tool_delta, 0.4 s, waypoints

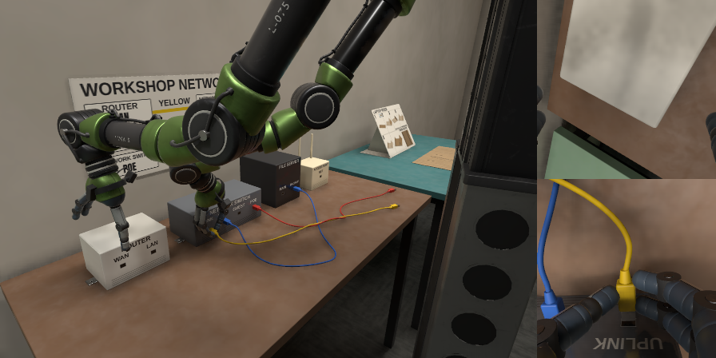R -159 455 814, -1 100 9, -66 7 -75, 10, tips 0 -14 145, 12 13 146, -12 13 146. L -384 365 655, -30 94 15, 84 34 -42, 126, tips 0 75 145, 12 -74 147, -12 -74 147. Base. Camera 514, 0 35 94, 100 0 0

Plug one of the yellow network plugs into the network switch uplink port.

R496500500500500500490t500509496i500492497m500492497 L500500500 B500500500
